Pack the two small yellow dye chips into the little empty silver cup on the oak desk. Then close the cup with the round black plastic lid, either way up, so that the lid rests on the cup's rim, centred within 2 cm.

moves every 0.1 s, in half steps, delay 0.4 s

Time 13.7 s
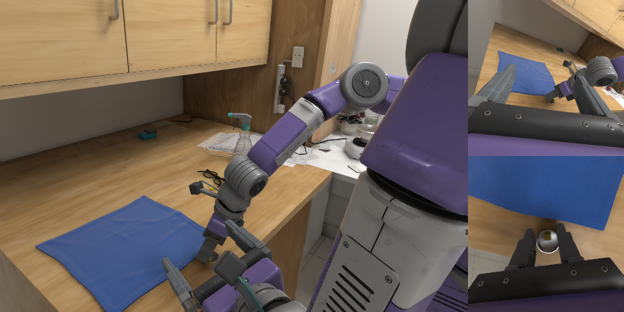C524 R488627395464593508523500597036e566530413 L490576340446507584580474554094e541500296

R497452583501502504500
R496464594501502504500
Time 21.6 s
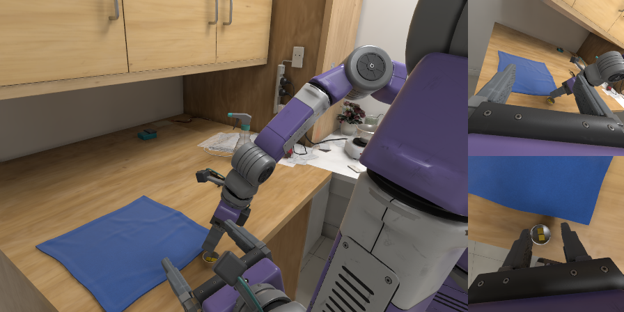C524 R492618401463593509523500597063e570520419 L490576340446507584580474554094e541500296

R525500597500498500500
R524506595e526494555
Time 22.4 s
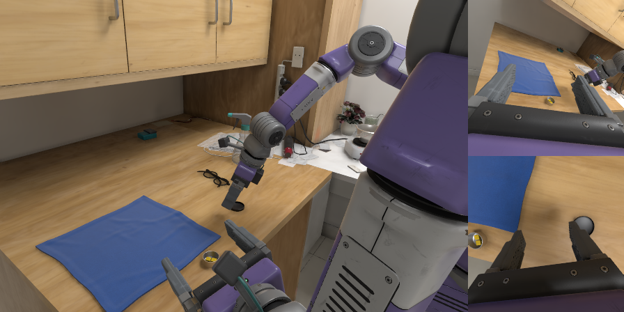C524 R502616439463593508522500598072e580513442 L490576340446507584580474554094e541500296

R505518522
hold
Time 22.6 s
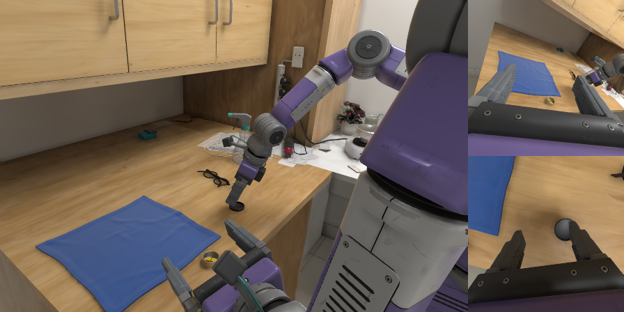C524 R505619448463593508522500598072e583516448 L490576340446507584580474554094e541500296

R500500500
hold
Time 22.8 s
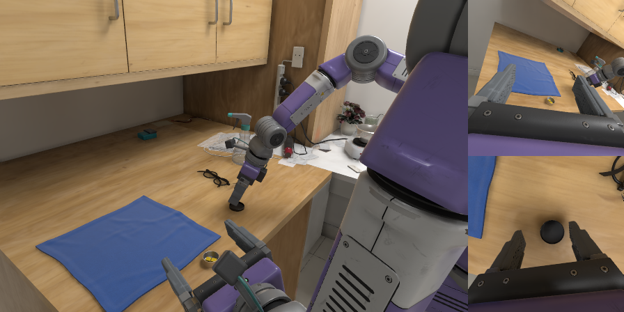C524 R507624454463593508522500598072e584520453 L490576340446507584580474554094e541500296

R500502500
R496512499
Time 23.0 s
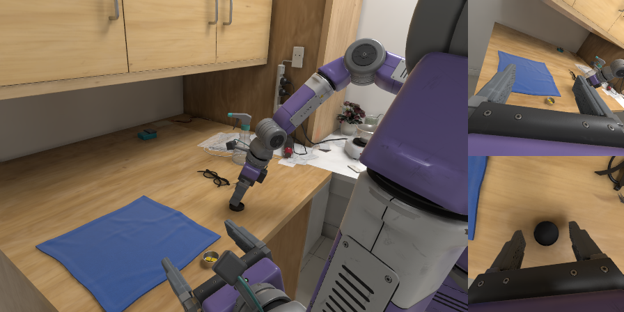C524 R507625456463593508522500598072e584521454 L490576340446507584580474554094e541500296

R492524496
R495528497
R497526499
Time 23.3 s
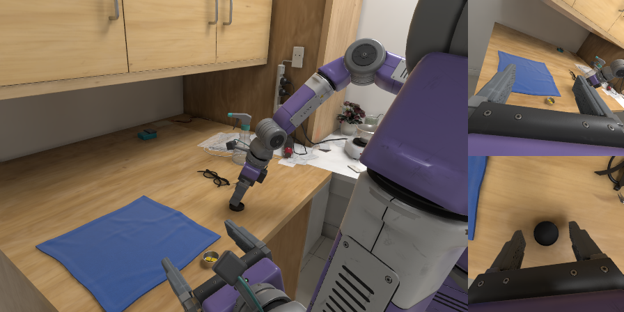C524 R507625456463593508522500598072e584521454 L490576340446507584580474554094e541500296

R498520501500498500500
R500512500500498500460
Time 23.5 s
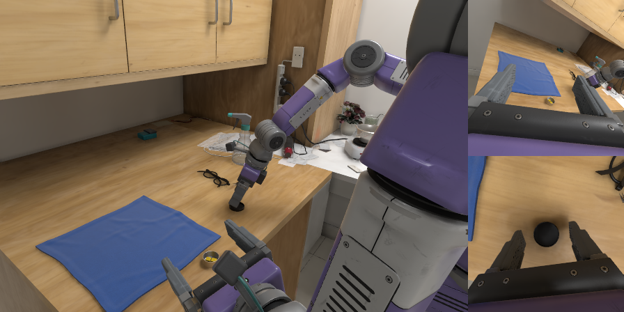C524 R506627455463593508522500598072e583523453 L490576340446507584580474554094e541500296

R500508500500500500460
R500504500500500500460
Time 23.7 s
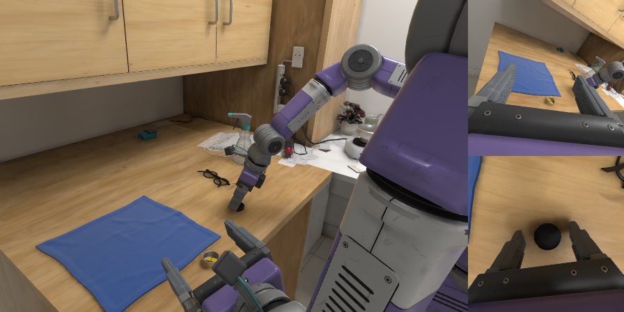C524 R506630455463593508522500598072e582525453 L490576340446507584580474554094e541500296

hold
R500500500500500500460
